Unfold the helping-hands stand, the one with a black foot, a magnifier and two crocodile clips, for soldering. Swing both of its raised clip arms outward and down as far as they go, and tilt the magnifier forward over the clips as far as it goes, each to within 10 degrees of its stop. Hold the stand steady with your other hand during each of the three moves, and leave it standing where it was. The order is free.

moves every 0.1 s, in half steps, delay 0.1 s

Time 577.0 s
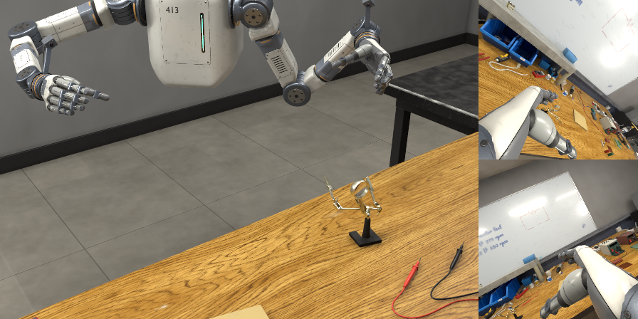C528 R419615547595521478488459410096t515488623i521606624m504606625r487607622l472604602e353612641 L564616581432522430427489568096t515512623i521394624m504394625r487393622l472396602e537654653

hold
Rt507504501i500503499m500501500
Rt537527501i501509496m500509499r500504499
Rt558557487i503525486m500522495r499513495l497504497
Rt551582467i505530479m500539482r497528485l494509493
Rt511588453i505530475m500535479r496531480l490516486
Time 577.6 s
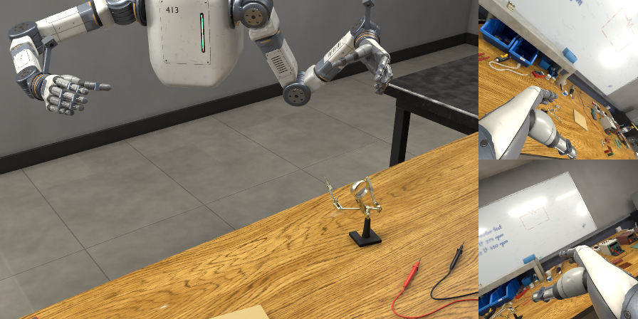C528 R419615547595521478488459410089t552512624i522615620m504616624r487612620l471605602e353612641 L564616581432522430427489568096t515512623i521394624m504394625r487393622l472396602e537654653

Rt486562464i503516485m501522484r496522484l491516485
Ri501505495m501507493r498509492l494508492
Rt488510496i501502498m500499501
Rt494498505i501492508m500473518r500488509l499499500
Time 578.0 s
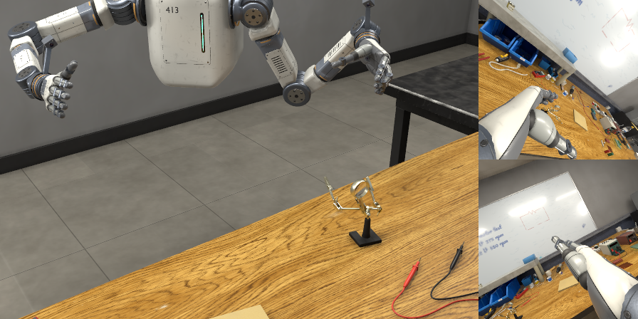C528 R419615547595521478488459410033t564599577i526641600m504651604r483642601l462619590e353612641 L564616581432522430427489568096t515512623i521394624m504394625r487393622l472396602e537654653

Rt491490513i502481515m500417515r503439520l502475513
Rt483483516i502479516m501395474r506402492l511434504
Rt474483513i502483511m501422445r507413450l516423471
Rt477489506i501491505r503457439l512449450
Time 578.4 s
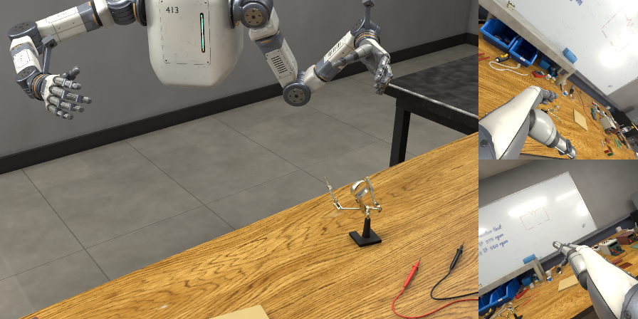C528 R419615547595521478488459410000t555589589i528624615m505569619r487581620l466588606e353612641 L564617581432522430427489568096t515512623i521394624m504394625r487393622l472396602e537654653

Rl506485460
Rt493493496i499494503m500500493l503500486
Rt503493497i499494502m500501494l501501495
Rt501497499l501501498 Lm500502500
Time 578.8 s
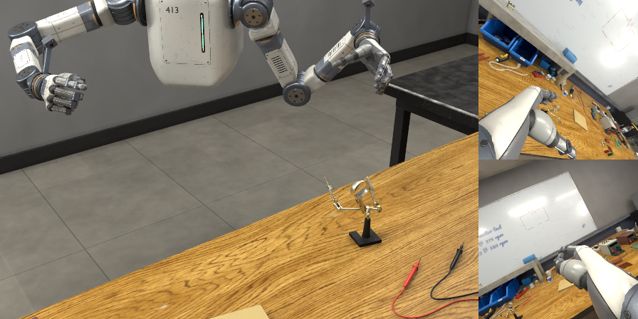C528 R419615547595521478488459410000t532582595i529615620m505540568r490538559l477537557e353612641 L564617581432522430427489568096t515512623i521394624m504394625r487393622l472396602e537654653

Rt500498500l500500498 Li498500500m500519499r500511501l500502501
Rl500500499 Li496500500m500544485r500542494l502524507
Li495500500m501555462r502564467l506554496
Lm502542456r503551448l507561468
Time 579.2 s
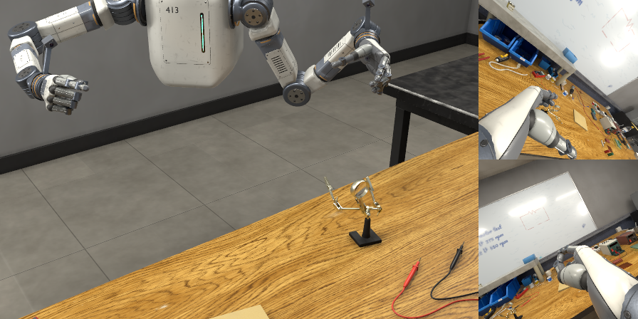C528 R419615547595521478488459410000t533578594i528610621m505541564r490538559l478537555e353612641 L564617581432522430427489568092t515512623i519394624m504416623r487409622l472402605e537654653

Li498500500m502518469r502524456l505539455
Lm501504487r501504479l501511465
Lm501501494l500499483
Lm500500495r500500498
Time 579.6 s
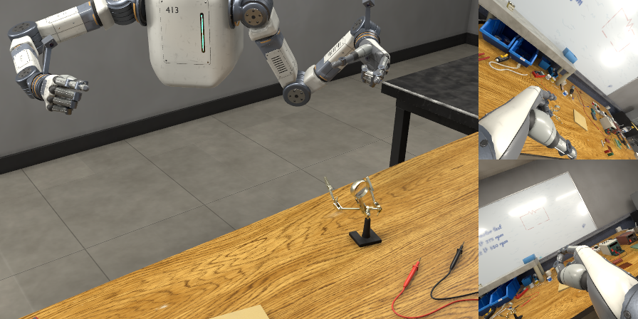C528 R419615547595521478488459410000t533578594i528610621m505541564r490538559l478537555e353612641 L564617581432522430427489568072t515512623i516395624m506456579r490460571l479462566e537654653

R500504500 L500504500r500499496l501500497
R500514500e500514500 L500514500r500499496e500514500
R500526500e500528500 L500528500r500500498e503528499
R500540500e500540500 L500540500r500500499e500540500
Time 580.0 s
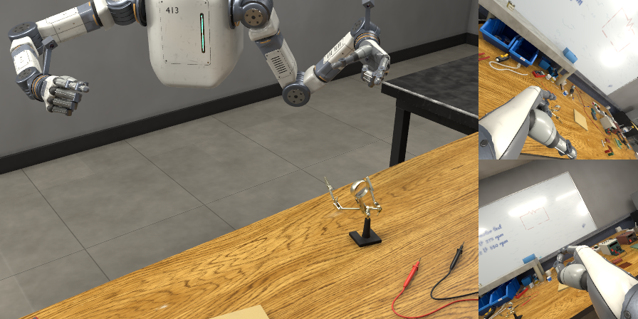C528 R419617547595521478488458410000t533578594i528610621m505541564r490538559l478537555e353613641 L564618581432522430427489568072t515512623i516395624m506456574r490460567l479461560e537655653

R500548500e502546501 L500548500e496544500
R500552500e502548501 L500552500e493544501
R500546500e500542500 L500544500e497542501
R500540500e500540500 L500540500e500540500
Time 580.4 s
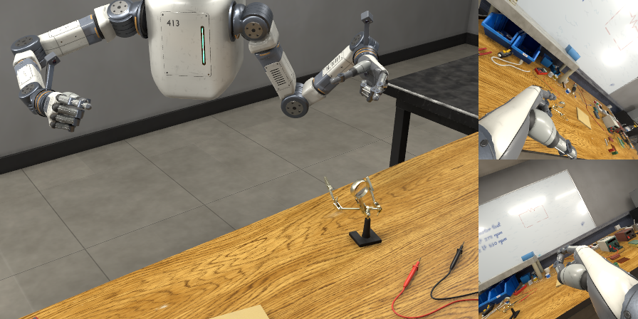C528 R419627547595521478488459410000t533578594i528610621m505541564r490538559l478537555e354623641 L564628581432522430427489568072t515512623i516395624m506456574r490460567l479461560e536664653

R500538500e500540500 L500538500e500540500
R500540500e500540500 L500540500e500540500
R500540500e500540500 L500540500e500540500
R500540500e500540500 L500538500e502540501
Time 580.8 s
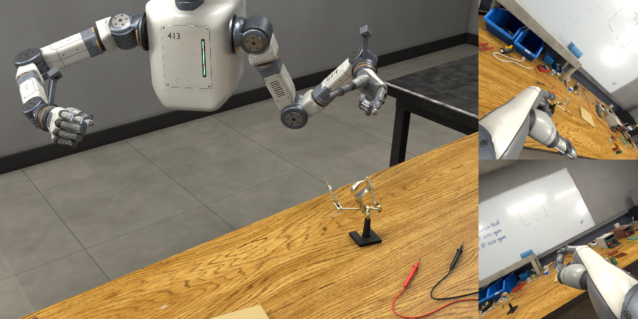C528 R419636547595521478488459410000t533578594i528610621m505541564r490538559l478537555e354632641 L564637581432522430427489568072t515512623i516395624m506456574r490460567l479461560e536673653

R500540500e500540500 L500538500e502540501
R500540500e500540500 L500540500e500540500
R500538500e500538500 L500540500e500540500
R500534500e500536500 L500536500e503538499
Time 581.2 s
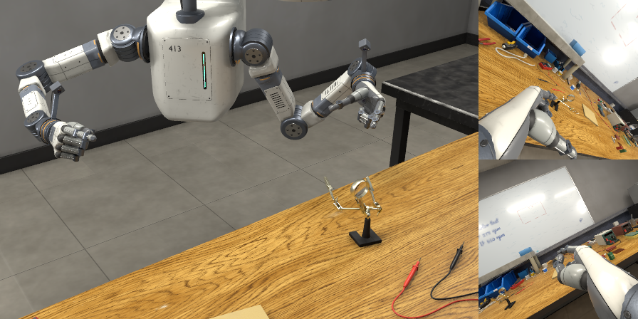C528 R419645547595521478488459410000t533578594i528610621m505541564r490538559l478537555e354640641 L564646581432522430427489568072t515512623i516395624m506456574r490460567l479461560e536682653

R500526500e498532499 L500526500e509536499
R500516500e498520499 L500514500e509522499
hold
hold
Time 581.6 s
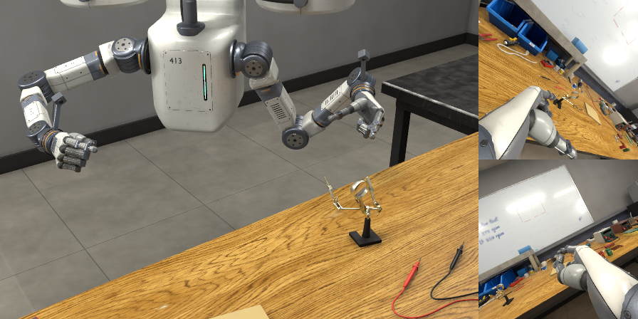C528 R419650547595521478488459410000t533578594i528610621m505541564r490538559l478537555e353647641 L564651581432522430427489568072t515512623i516395624m506456574r490460567l479461560e537689653

hold
hold
R503500499499500502500 L502502496t500499500i500501500
R520496499496498509500 L508506481502504494500t500492502i500508502
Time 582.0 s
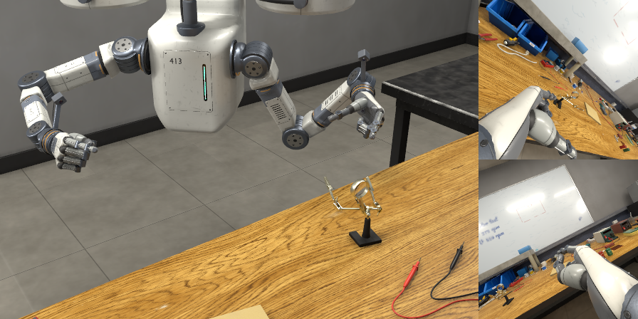C528 R419650547595521478488459410000t533578594i528610621m505541564r490538559l478537555e353647641 L564651581432522430427489568072t515512623i516395624m506456574r490460567l479461560e537689653

R539490501495494517500 L514510465505508489500t500489503i500511503m500500499r500500499l500500499
R556486499491492527500 L520512450506512485500t500493501i500507501m500501500
R567486499489490532500 L524514441507514483500t500490502i500510502m500500499
R572486499491490533500 L526516435508516481500t500479501i500521501m500500497r500500497l500500498
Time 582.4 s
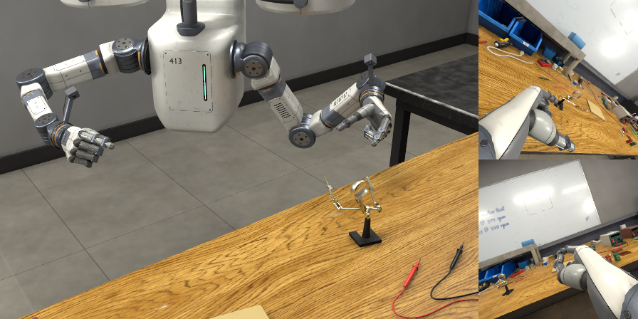C528 R427649547593532480497454411000t533578594i528610621m505541564r490538559l478537555e354643637 L567653574430529435431492571058t515503625i516404626m506456574r490460566l479461559e542686650

R574484500491490533500 L526518435510514480500t500501499i500498499m500500501r500500501l500500501
R572486499488490534500 L526518437508514481500t500499500i500501500m500500501r500499500l501500500
R574486500488490534500 L524520436508514481500t500512498i500488498m500500502r500500502l500500501
R574488500489492532500 L522520435508514480500i500494499
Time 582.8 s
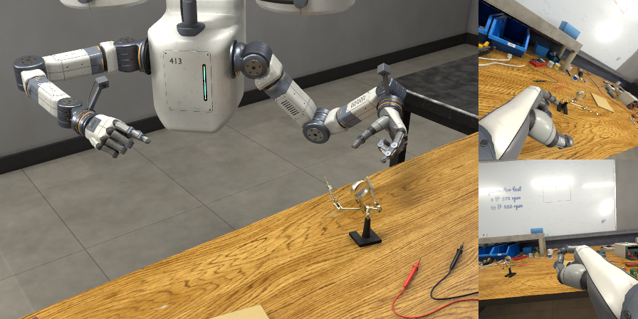C528 R444647547582556484518448417000t533578594i528610621m505541564r490538559l478537555e357631627 L573658559427544447440497580048t515496626i515411627m506457574r490460566l479461559e553679643

R573488502488490534500 L523520434508514480500
R573490502488490534500 L520522435508514481500
R574490500489492532500 L518522434508514481500
R575492502489490532500 L516524433508514481500
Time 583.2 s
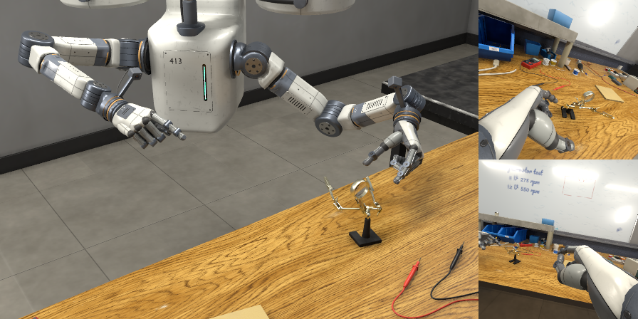C528 R459645547566573483537449423000t533578594i528610621m505541564r490538559l478537555e367612617 L577663545429557459450499586057t515502625i515405626m506456574r490460566l478461559e560670634

R576494503488490534500 L516526435508514481500
R573498502489492532500 L511528440506514481500
R568500502490492530500 L508528443506514481500
R564502502491492529500 L504532448507512483500
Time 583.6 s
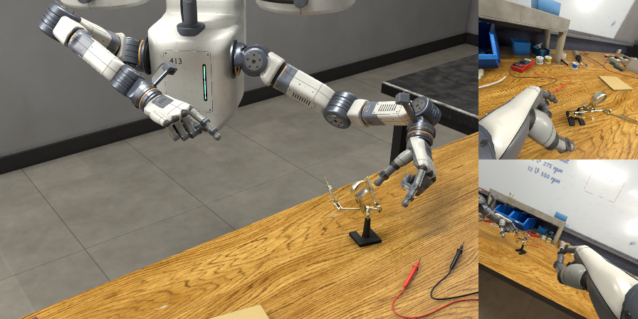C528 R474645547548586481554454430000t533578594i528610621m505541564r490538559l478537555e386593611 L581670533433568471460500592057t515502625i515405626m506456574r490460566l478461559e564658622

R563504504491492527500 L500534452507512483500
R559506504492492525500 L493534458504510484500
R547506502492494520500 L489528469503508486500
R532504502494496515500 L490522483504506491500
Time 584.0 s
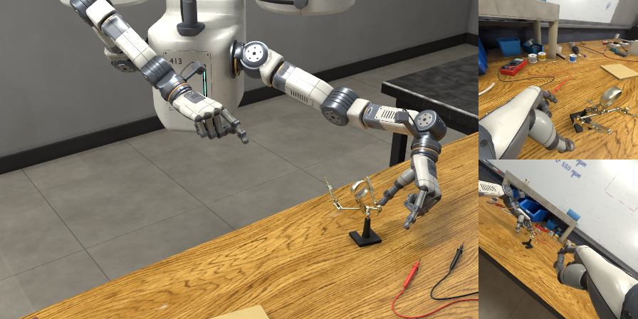C528 R486646547531592477567462436000t533578594i528610621m505541564r490538559l478537555e407583611 L581677524439577479468500595057t515502625i515405626m506456574r490460566l478461559e561650608

R514502502 L494510493
hold
hold
hold
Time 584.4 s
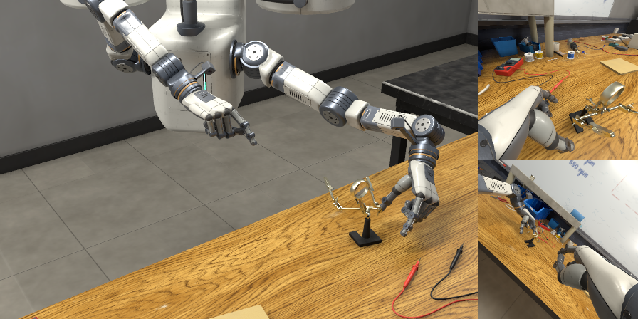C528 R489647547527593476569464438000t533578594i528610621m505541564r490538559l478537555e414581612 L580679523441579481470500595057t515502625i515405626m506456574r490460566l478461559e560649606

L492506499t500496500i500504500
L484512498
L476518497t500496500
L472520495t500496500i500503500e502522516
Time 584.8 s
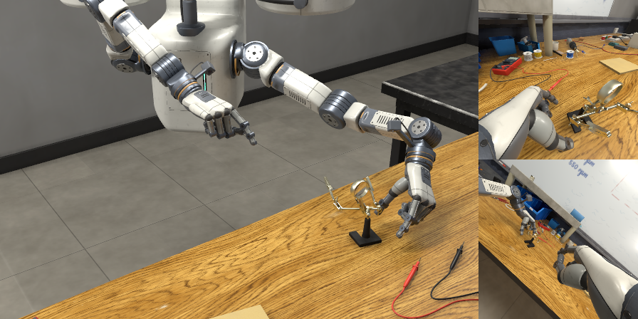C528 R489647547527593476569464438000t533578594i528610621m505541564r490538559l478537555e414581612 L577681522441579481470500595051t515499625i515408626m506456574r490460566l478461559e560651607

L472522495t500496500i500503500
L474522494t500496500i500503500
L479518494t500496500i500503500
L484512496t500496500i500503500
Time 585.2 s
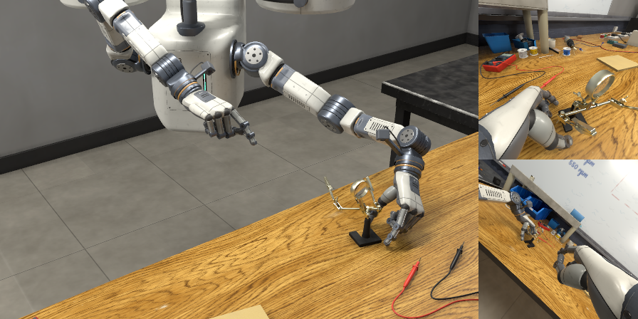C528 R489647547527593476569464438000t533578594i528610621m505541564r490538559l478537555e414581612 L572686521441579481469500595046t515494625i516412626m506456574r490460566l478461559e559656610

L492508499t500496500i500503500
Lt500497500i500503500
Lt499497500i499504500
L500504500t499497500
Lt499497500i499504500
L500506500t500497500
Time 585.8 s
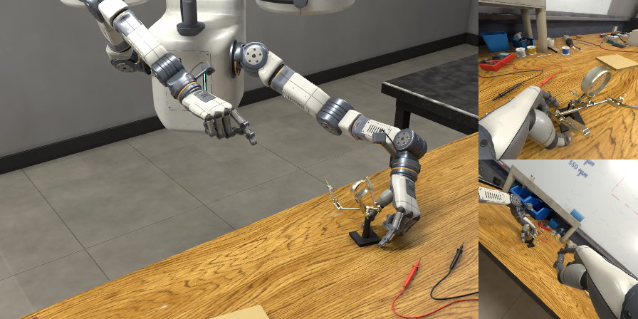C528 R489647547527593476569464438000t533578594i528610621m505541564r490538559l478537555e414581612 L570687520441579481470500595039t516490625i515416626m506456574r490460566l478461559e559658610

L500508500t499497500
L500512500t499496500i500503500
Li500504500
Lt499501500
hold
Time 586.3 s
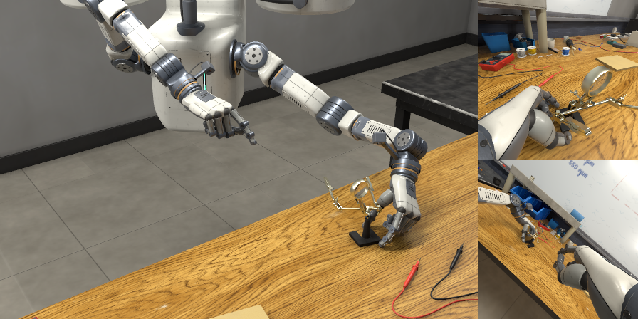C528 R489647547527593476569464438000t533578594i528610621m505541564r490538559l478537555e414581612 L570687520441578481469501595037t517489625i516418626m506456574r490460566l478461559e559658610

hold
L499506502i499504500
L499500502i499499500
Lt499489499i500510499m500500499r500499498
Lt501477496i502522496m500500497r500500497l501500497
Lt502468493i503531492
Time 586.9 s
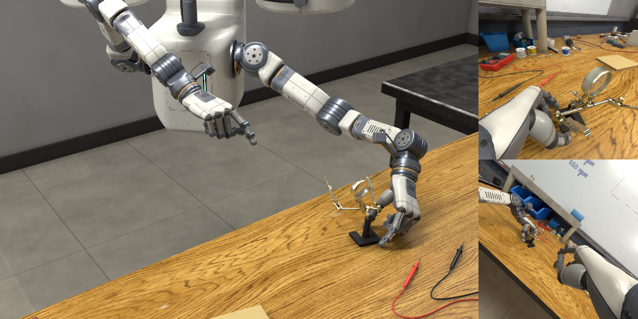C528 R489647547527593476569464438000t533578594i528610621m505541564r490538559l478537555e414581612 L570687520441579481470500595035t516487625i515419626m506456574r490460566l478461559e559657610

L500500500m500500497r500500497
Lt501470492i503529492m500500497r500500497l501500498
Lm500500497r500500497l501500498
L498500499m500500497r500500497l500500498
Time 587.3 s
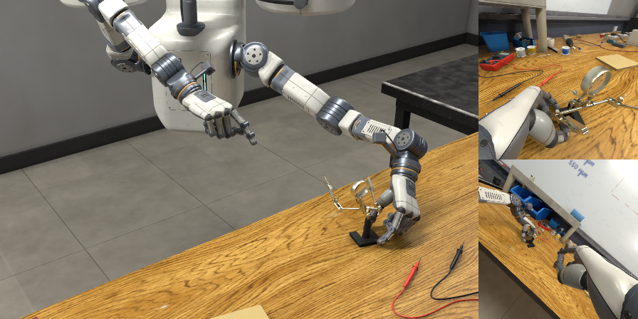C528 R489647547527593476569464438000t533578594i528610621m505541564r490538559l478537555e414581612 L570687520441579482470500595027t516482624i515425625m506456570r490460562l479461556e559657610

R503504497 L488500502m500500497r500500497l500500498
R507508494 L476500505
R507512492 L462500508t502471492i504530491m500500497r500499498l500499498
R508514490 L448508511t502475493i503525492m500500497
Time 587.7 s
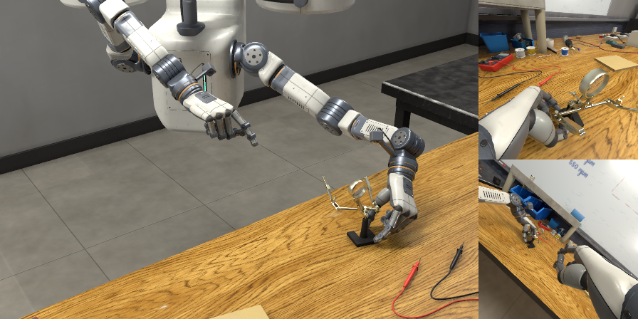C528 R490647547527593476569464438000t533578594i528610621m505541564r490538559l478537555e415581611 L568686521441579481469500595017t516475623i516430625m506456566r491460559l479461553e559659612

R509514489 L438508514
R508516490 L433506516t501475492i502526491m500499498r499499499l500499499
R507516492 L429506516
R507518492 L429508516501502503500
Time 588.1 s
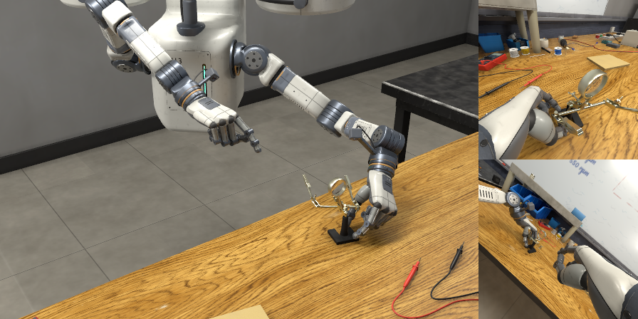C528 R491651545527593476569464438000t533578594i528610621m505541564r490538559l478537555e417584609 L556685523442579481469501595017t516474624i516430625m506456563r490459558l479460552e560664619

R505518493 L429508516t502475491r500499499l500499499
R504518495499500497500 L431508515
R504518495 L438508514
R502518496 L445508512
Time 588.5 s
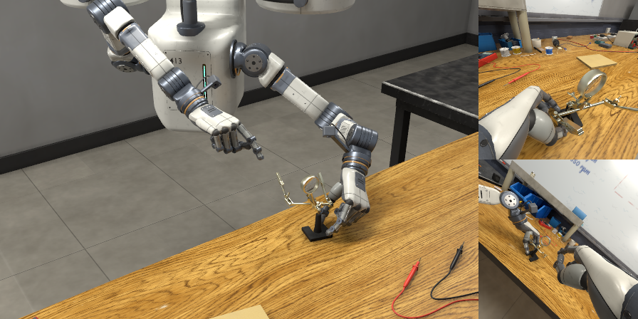C528 R493654543527593476569463438000t533578594i528610621m505541564r490538559l478537555e417587607 L542686526442579480469501595017t516475624i514430625m506455563r490458556l478458551e559667624

R501516498 L457508511
R500510500 L469508507
R500506500 L483508504
hold
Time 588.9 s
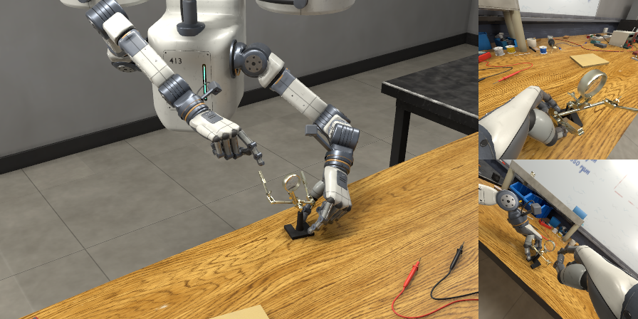C528 R493657543528593475569463438000t533578594i528610621m505541564r490538559l478537555e417589605 L533686528442579480469501595018t515475624i514430625m506455563r490458556l478458551e559669626

hold
hold
R501518503 L497510501
R502534505500498500500 L497512501
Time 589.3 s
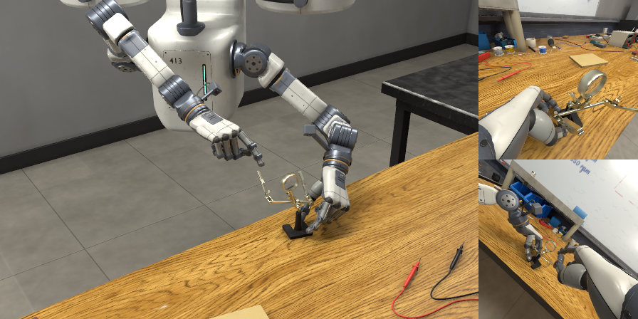C528 R493658543528593475569463438000t533578594i528610621m505541564r490538559l478537555e417589605 L533686528442579480470501595018t515475624i514430625m506455563r490458556l478458551e558669626

R499534508
R495522511 L497512501
R493518517e487508495
R492522519e483510495
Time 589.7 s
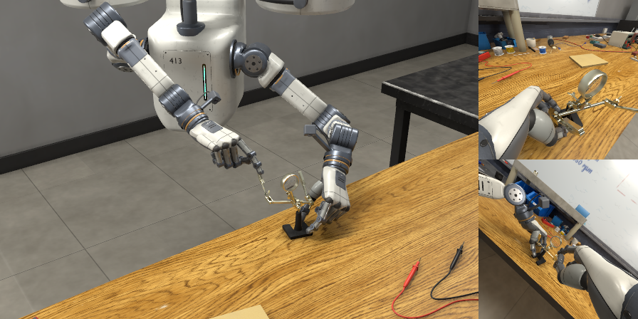C528 R492664545528593476570463439000t533578594i528610621m505541564r490538559l478537555e416592603 L533686528441579480470501595018t516476624i514430625m506455563r490458556l478458551e558669626

R490528520501500503500e482516491
R492536520e481522488
R494542515i501496502
R496544509502500501500i501495502
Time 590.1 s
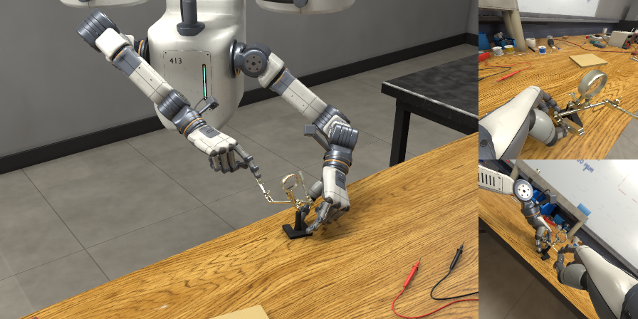C528 R491670549527593475569463438000t533578594i528613620m505541564r490538559l478537555e412596601 L533686528441579480470501595018t515476624i514430625m506455563r490458556l478458551e558669626

R498546504i501495502
R500544500i500495502
R502536496
R502526494i500495502
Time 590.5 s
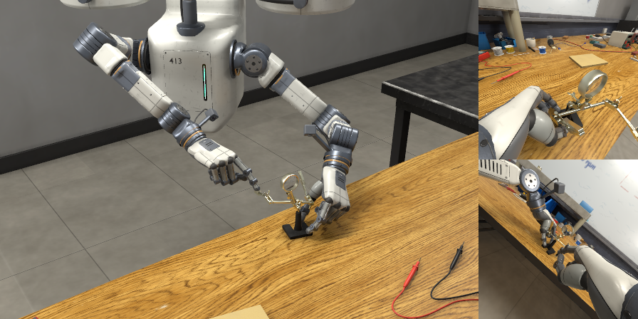C528 R490678550528593476569463438000t533578594i529611621m505541564r490538559l478537555e410603597 L533686528441579480470501595018t515476624i514430625m506455563r490458556l478458551e558670626

R502516496
Ri499496501
hold
R501508498i498495502
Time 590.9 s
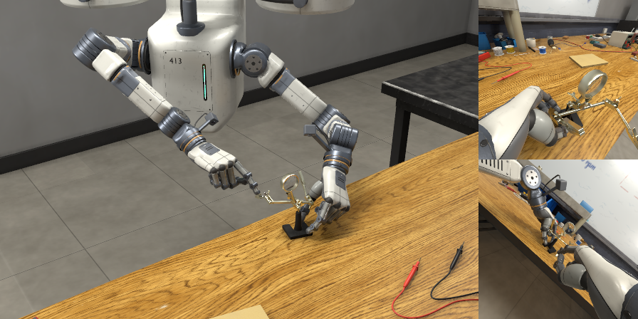C528 R490680550528593475569462439000t533578594i530611621m505541564r490538559l478537555e409606596 L533686528441579480470501595018t516476624i514430625m506455563r490458556l478458551e558670626

Re503502499
Re495512496
Re489518495
R500508496i499494502e485526494
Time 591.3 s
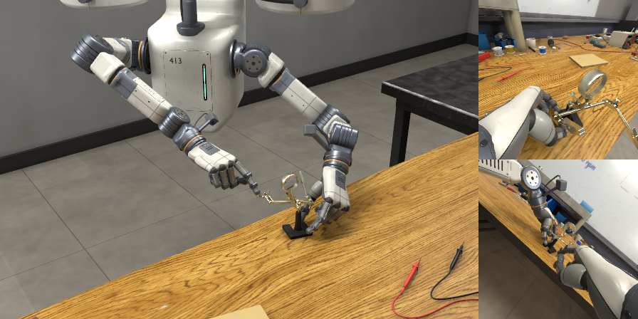C528 R491680550528593475569462439000t533578594i529611621m505541564r490538559l478537555e407608596 L533686528441579480470501595019t516476624i514430625m506455563r490458556l478458551e558669626

Re481532494
Ri498494502e483534495
R499508497e484536496
Re482540497
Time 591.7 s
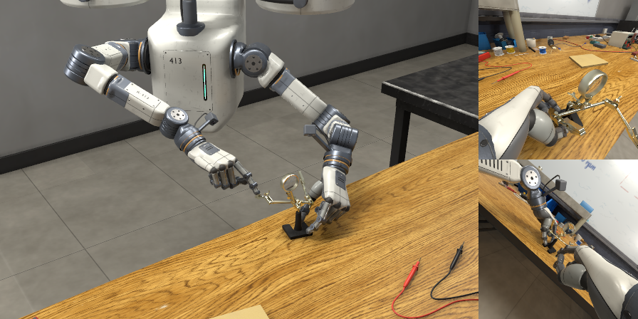C528 R491680550528593475570462439000t533578594i529610621m505541564r490538559l478537555e402615595 L533686528441579480470501595019t516476624i514430625m506455563r490458556l478458551e558670626

R498508495501502503500e484546498
Re483554500
Re485558500
R497508497i499495501e485562505
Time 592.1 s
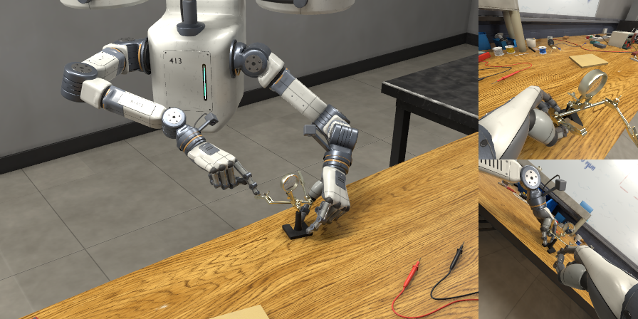C528 R491680550528593475570462439000t533578594i529610622m505541564r490538559l478537555e397626594 L533686528441579480470501595019t516476624i514430625m506455563r490458556l478458551e558670626

R499502497503502503500e491554505
R504478495e502514501
R515450491502502501500e513472495
R539432484i500502500e538458487
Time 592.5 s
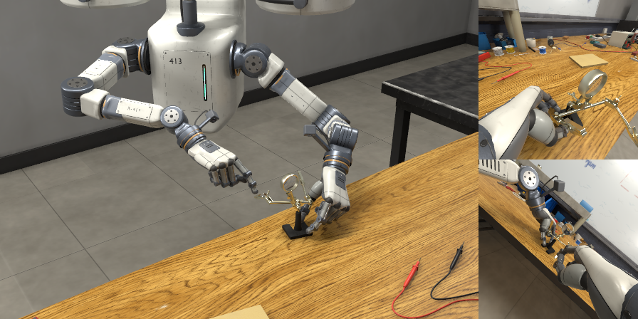C528 R491677549528593476570464438000t533578594i528605622m505541564r490538559l478537555e396635595 L533686528441579480470501595019t516476624i514430625m506455563r490458556l478458551e558670626

R563436478498502499500i501504499e562462484 Le498502499
R584454480497508497500i501504499
R594472486497516497500
R592490503499528497500
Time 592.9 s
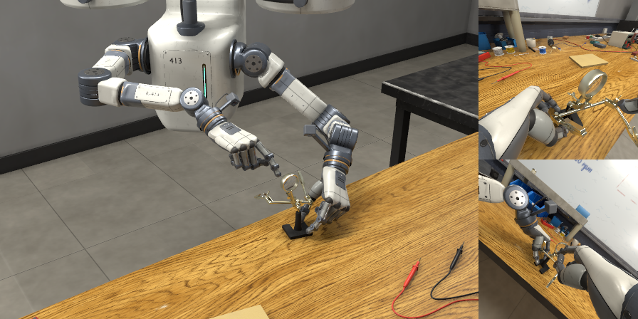C528 R506665545528592474567462436000t533578594i529609622m505541564r490538559l478537555e408628592 L533686528441579480470501595019t516476624i514430625m506455563r490458556l478458551e558670626

R576504514498532499500i500501500
R545510516498520499500
R514512512
R497512512
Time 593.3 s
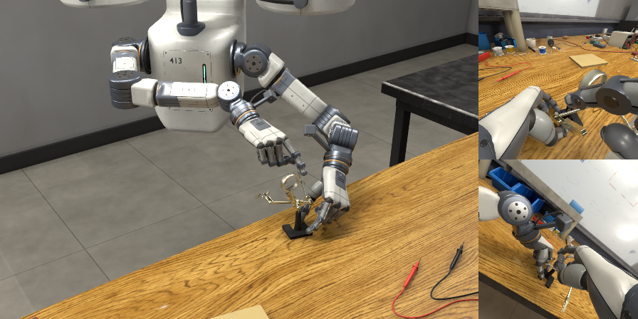C528 R519665548523592468555461426000t533578594i529610622m505541564r490538559l478537555e426630592 L533686528441579480470501595019t516476624i514430625m506455563r490458556l478458551e558670626

R494514515
R491514518502500501500
R489516521
R489520521
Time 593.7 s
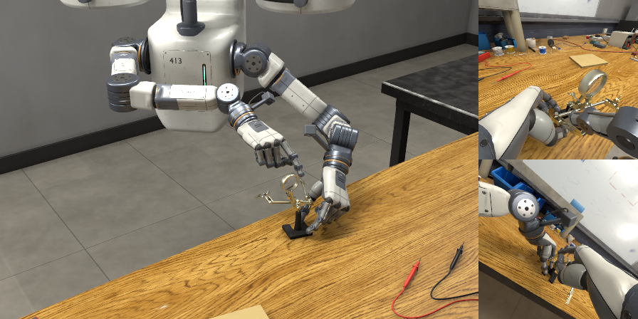C528 R517668551523592469555461426000t533578594i529612621m505541564r490538559l478537555e425632592 L533686528441579480470501595019t516476624i514430625m506455563r490458556l478458551e558670626

R488528523502500501500i500496501
R489534521e488532502
R491538516i500494502e488538504
R494542510501498503500i500494502e496538505
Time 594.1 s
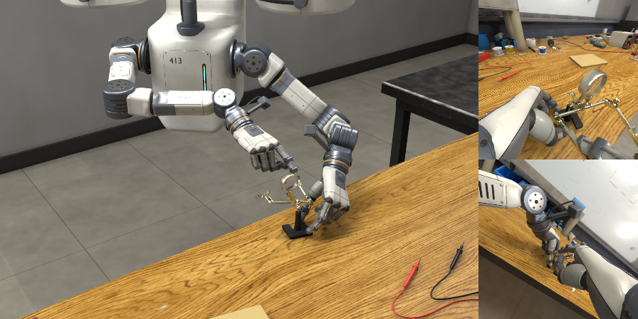C528 R515673556523592469555461426000t533578594i529614619m505541564r490538559l478537555e422636592 L533686528441579480470501595019t516476624i514430625m506455563r490458556l478458551e558670626

R496542505i500494502e497542507
R497534501i500494502e497536507
R499524497e500526506
R501514498i500494502
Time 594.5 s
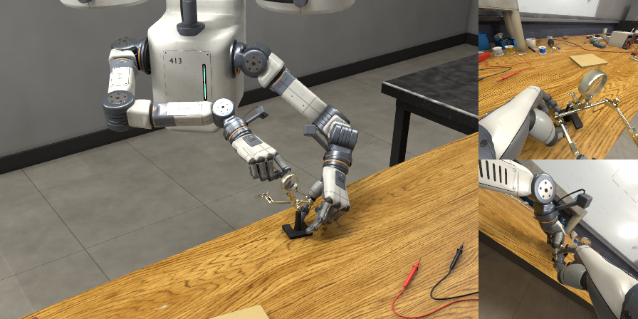C528 R514680557523592469555461426000t533578594i529612620m505541564r490538559l478537555e421645594 L533686528441579480470501595019t516476624i514430625m506455563r490458556l478458551e558670626

R501508498i500494503
hold
Ri500493503
R499502497
R498478499i500493503
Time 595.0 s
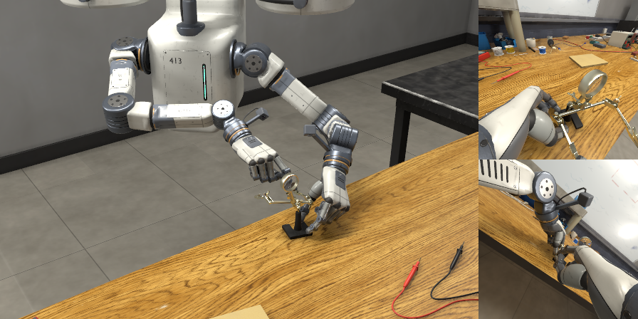C528 R515680557524592468555460427000t533578594i529611621m505541564r490538559l478537555e421646594 L533686528441579480470501595019t516476624i514430625m506455563r490458556l478458551e558670626

R497450497504498502500
R495428487502494501500i499500500
R489420474500490500500i500504498e483432489
R487420458498488499500i500505498e478420491
